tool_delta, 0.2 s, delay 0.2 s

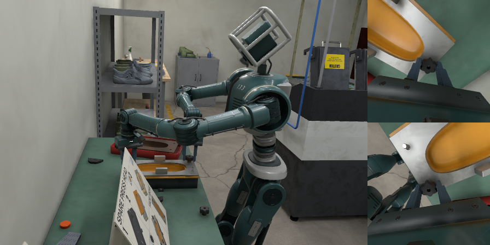R 60 602 1314, 0 100 1, -99 0 10, 36. L -204 599 1232, 0 100 0, -84 0 -54, 36. Base. Camera 697, 2 31 95, 100 -6 0

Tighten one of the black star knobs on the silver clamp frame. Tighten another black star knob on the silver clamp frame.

R499499501499499602464 L498498501499501602464 B500500500
